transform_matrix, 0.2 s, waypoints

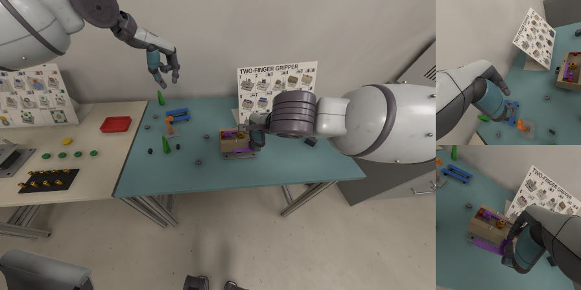R 575 -53 143, 0 0 -100, 99 17 0, 4, tips 24 40 134, 28 72 136, 9 56 78. L 678 287 299, 0 0 -100, -90 44 0, 14, tips 21 -34 153, 23 -82 154, 8 -55 93. Base. Head 11 51. Camera 202 14 561, 62 12 -77, 18 -98 0
right matrix: -0.168 0.986 0.000 0.575 0.986 0.168 0.000 -0.053 0.000 0.000 -1.000 0.143; gripper: 0.004; thumb: 0.024 0.040 0.134; index: 0.028 0.072 0.136; middle: 0.009 0.056 0.078
left matrix: -0.436 -0.900 0.002 0.678 -0.900 0.436 0.002 0.287 -0.002 -0.001 -1.000 0.299; gripper: 0.014; thumb: 0.021 -0.034 0.153; index: 0.023 -0.082 0.154; middle: 0.008 -0.055 0.093
base: 0.000 0.000 0.000
head: 0.185 0.885

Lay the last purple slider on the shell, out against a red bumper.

right matrix: -0.165 0.986 -0.016 0.620 0.986 0.165 -0.006 -0.055 -0.003 -0.017 -1.000 0.157; gripper: 0.000; thumb: 0.026 0.053 0.128; index: 0.029 0.061 0.130
left matrix: -0.436 -0.900 0.002 0.678 -0.900 0.436 0.001 0.287 -0.002 -0.001 -1.000 0.299; gripper: 0.013; index: 0.023 -0.081 0.154
